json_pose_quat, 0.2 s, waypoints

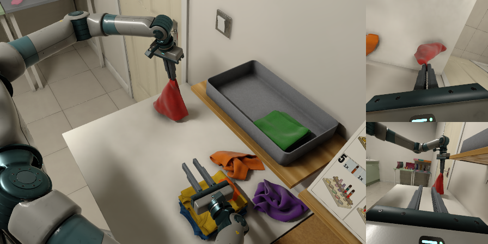R 543 -195 225, 9 100 -3, 100 -9 0, 30. L 725 223 249, 18 7 -98, -40 92 -1, 5. Base. Camera 174 -720 1115, 37 58 -73, 84 -54 0
{"right": {"position": [0.543, -0.195, 0.225], "rotation": [0.469, -0.530, -0.485, -0.513], "gripper": 0.030}, "left": {"position": [0.725, 0.223, 0.249], "rotation": [0.097, -0.205, 0.974, 0.013], "gripper": 0.005}, "base": [0.000, 0.000, 0.000]}

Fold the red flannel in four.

{"left": {"position": [0.700, 0.213, 0.287], "rotation": [0.080, -0.283, 0.955, 0.022], "gripper": 0.007}}
